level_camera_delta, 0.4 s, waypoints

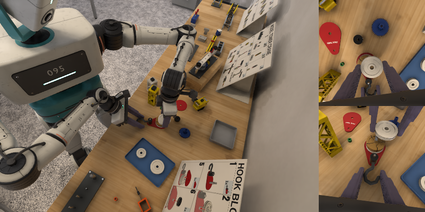R -33 706 378, 60 80 5, 8 0 -100, 42. L 74 648 367, 0 100 0, 8 0 -100, 57. Base. Camera 725, 6 83 56, 100 -8 0

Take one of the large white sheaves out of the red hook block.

R500500500500500500492 L526510435500500500496 B500500500
